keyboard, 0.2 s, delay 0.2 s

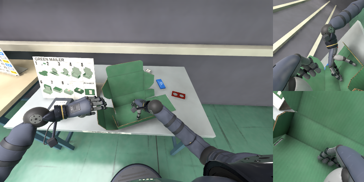R -8 605 364, -26 96 -5, -33 -4 94, 86, tips 15 -4 124, 21 97 126, 4 97 125, -13 98 122, -27 96 106. L -190 449 276, 36 81 47, -85 49 -18, 61, tips 15 -9 124, 21 -84 125, 4 -84 125, -12 -85 122, -28 -87 109. Base. Head -10 48. Camera 624, 0 74 67, 100 0 0

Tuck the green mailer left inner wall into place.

R> x15 L> a23 f6 s4 i2 q3 l1
